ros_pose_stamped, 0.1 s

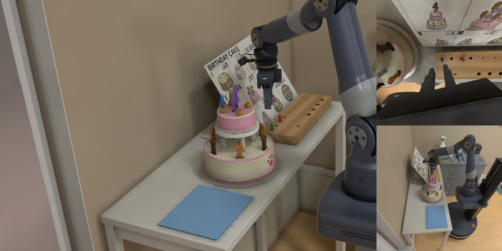R 446 -193 972, 0 1 -100, 27 -96 -1, 22. Base. Camera -323 1450 1740, 50 -76 -41, -85 -51 -11
pose: {position: {x: 0.4459, y: -0.1926, z: 0.9721}, orientation: {x: -0.991, y: -0.137, z: 0.001, w: 0.003}}
gripper: {position: 0.0222}
base: {forward: 0.0000, left: 0.0000, turn_left: 0.000}

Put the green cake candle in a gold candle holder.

pose: {position: {x: 0.4433, y: -0.2014, z: 0.9366}, orientation: {x: -0.991, y: -0.136, z: 0.001, w: 0.001}}
base: {forward: 0.0000, left: -0.0001, turn_left: 0.000}
